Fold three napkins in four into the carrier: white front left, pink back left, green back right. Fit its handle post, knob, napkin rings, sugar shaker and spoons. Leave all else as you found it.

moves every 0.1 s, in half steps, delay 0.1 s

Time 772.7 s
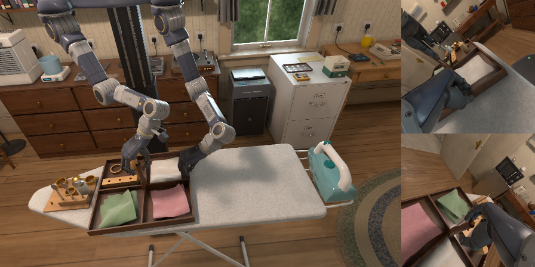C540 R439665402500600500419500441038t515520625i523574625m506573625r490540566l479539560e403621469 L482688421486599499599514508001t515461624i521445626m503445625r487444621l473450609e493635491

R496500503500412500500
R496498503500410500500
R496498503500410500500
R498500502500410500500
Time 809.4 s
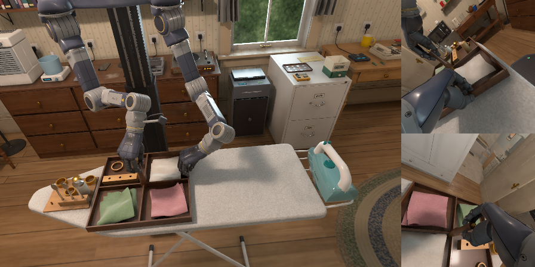C540 R438665403501600499464500407010t514533624i524558625m506559625r490543556l478542551e386634477 L482688421486599499599514507001t516461624i522446626m505445625r487445622l472449608e493635491

R496500503502558502500t503511497i498494498m500497499
R496500503502558500500t504510497m500498499
R496498503500556500500t505511497
R496498503500556500500t506507498i499495498m501500500
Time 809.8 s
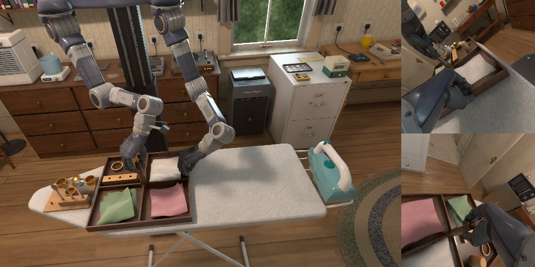C540 R438665403500600500428500431010t512534624i524559626m506558624r490543556l478542551e396628472 L482688421486599499599514507001t516461624i522446626m505445625r487445621l472449608e493635491

R498498502500554500500t506508498m500501500
R498498500500550500500t507510498i499493498m500500501
R498498500500542500500t507509498i498494498m499498499 Lt502480492i497514494
R496498501500532500500t507511497i498493498m500497499
